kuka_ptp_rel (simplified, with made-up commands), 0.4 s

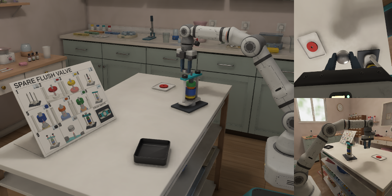R joints 18 33 57 0 90 -84, 649 -187 144, -1 0 -100, -92 40 0, 37. Torso joints 245. Base. Camera 260 1426 597, 34 -87 -35, -93 -36 0

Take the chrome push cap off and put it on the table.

PTP_REL {A1 1.24, A2 1.27, A3 7.70, A4 0.46, A5 -9.17, A6 -1.29}
GRIP(27.1)
